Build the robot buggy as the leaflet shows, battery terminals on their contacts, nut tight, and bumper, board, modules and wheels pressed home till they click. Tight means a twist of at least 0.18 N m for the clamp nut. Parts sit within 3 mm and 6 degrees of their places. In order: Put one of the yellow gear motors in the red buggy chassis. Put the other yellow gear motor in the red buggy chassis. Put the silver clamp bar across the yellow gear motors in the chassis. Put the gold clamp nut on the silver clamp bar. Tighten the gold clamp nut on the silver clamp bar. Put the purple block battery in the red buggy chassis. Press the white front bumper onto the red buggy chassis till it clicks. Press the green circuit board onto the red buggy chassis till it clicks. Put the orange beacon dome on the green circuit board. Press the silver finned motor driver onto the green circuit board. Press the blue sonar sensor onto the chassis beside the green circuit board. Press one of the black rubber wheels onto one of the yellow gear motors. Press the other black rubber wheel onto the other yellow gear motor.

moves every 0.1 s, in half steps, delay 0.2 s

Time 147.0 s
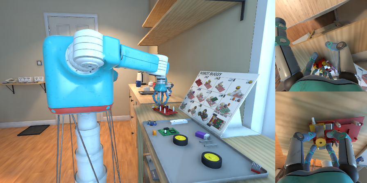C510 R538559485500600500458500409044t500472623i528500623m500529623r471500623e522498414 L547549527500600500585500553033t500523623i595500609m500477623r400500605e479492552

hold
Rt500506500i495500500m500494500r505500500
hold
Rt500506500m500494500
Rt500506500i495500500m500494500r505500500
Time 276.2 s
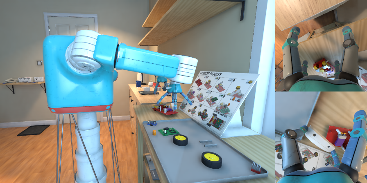C510 R552555449499600500521500598085t500450623i592500611m500548623r407500611e539501378 L547548527500600500585500553126t500573623i572500623m500427623r428500623e479491552

R497502510500536500500
R499502511501536498500
R497502510499536497500
R497500510498536499500
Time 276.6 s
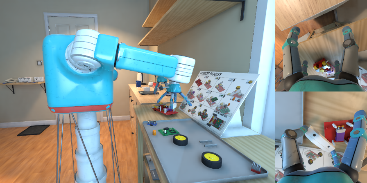C510 R552556452499600500547500588085t500450623i592500611m500548623r407500611e538502381 L547549527500600500585500553126t500573623i572500623m500427623r428500623e479491552

R497500510500536500500
R497500510500536500500
R497502510500536500500
R499502511501538498500
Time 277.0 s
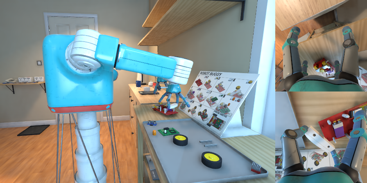C510 R552556454500600500570500572085t500450623i592500611m500548623r407500611e537503384 L547548527500600500585500553126t500573623i572500623m500427623r428500623e479491552

R500502509501536498500
R499506506500526500500
R497512505500518500500
R496514503
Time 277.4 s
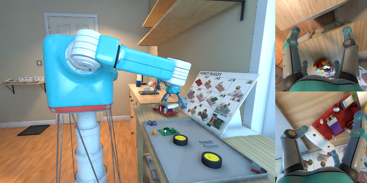C510 R552558456500600500587500550085t500450623i592500611m500548623r407500611e536505386 L547548527500600500585500553126t500573623i572500623m500427623r428500623e479491552

R498514499
R498510499
R498506499500500500500
hold
